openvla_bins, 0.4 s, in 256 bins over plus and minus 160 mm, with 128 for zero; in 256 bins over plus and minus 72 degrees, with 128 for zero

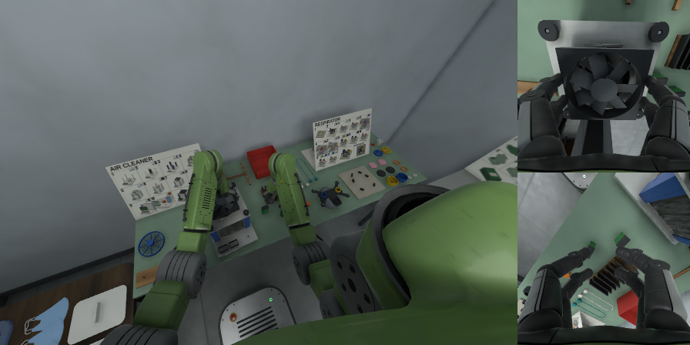R 80 127 812, 0 62 79, -92 -31 24, 35, tips 18 -26 147, 18 25 146, -18 25 146, -18 -25 146. L -162 122 773, 0 61 79, 91 -34 26, 113, tips 18 65 148, 18 -64 147, -18 -64 147, -18 65 147. Base. Head -21 52. Camera 886, 0 -62 -79

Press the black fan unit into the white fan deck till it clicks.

128 128 128 128 128 128 70 128 128 128 128 128 128 128 128 128 128 128 128 127 128 129 128 127 127 199 128 129 128 128 128 128 128 128 128 128 127 128 128 128 128 128 128
